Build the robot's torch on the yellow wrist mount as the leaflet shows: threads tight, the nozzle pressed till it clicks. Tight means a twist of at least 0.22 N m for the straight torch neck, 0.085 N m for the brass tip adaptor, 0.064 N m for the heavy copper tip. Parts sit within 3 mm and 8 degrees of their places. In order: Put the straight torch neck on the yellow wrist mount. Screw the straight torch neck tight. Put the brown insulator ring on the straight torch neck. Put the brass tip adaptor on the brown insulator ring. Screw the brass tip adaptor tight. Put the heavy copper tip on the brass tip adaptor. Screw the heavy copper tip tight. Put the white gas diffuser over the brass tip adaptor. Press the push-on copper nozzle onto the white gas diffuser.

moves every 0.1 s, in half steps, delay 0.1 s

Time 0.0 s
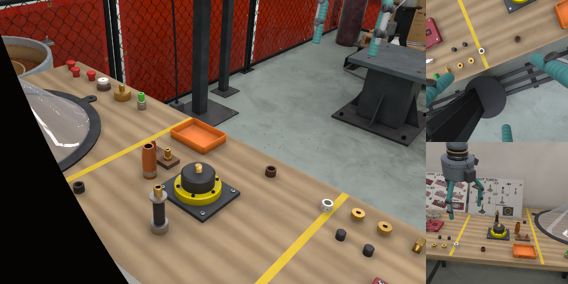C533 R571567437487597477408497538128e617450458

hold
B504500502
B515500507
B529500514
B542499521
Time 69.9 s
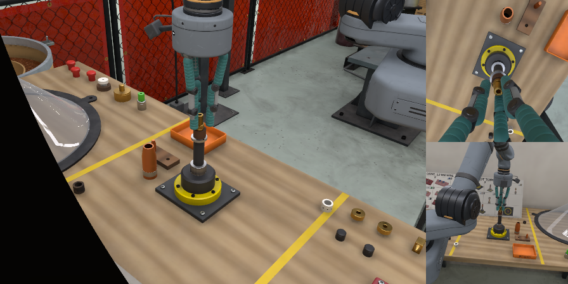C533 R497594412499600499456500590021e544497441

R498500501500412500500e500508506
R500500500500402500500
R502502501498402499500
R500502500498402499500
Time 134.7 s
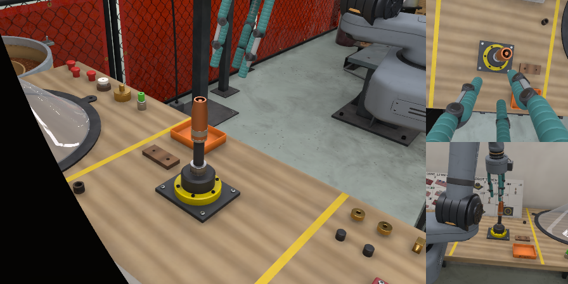C533 R511569421477596487404475487048e575481463

hold
hold
hold
hold
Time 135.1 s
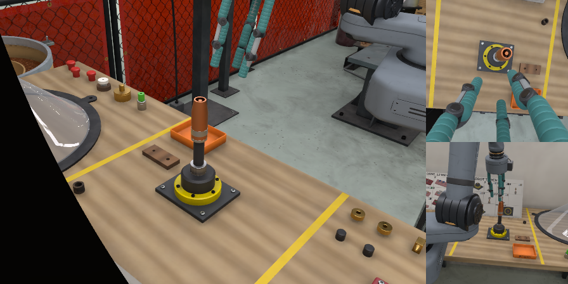C533 R511569421477596487404475487048e575481463

done
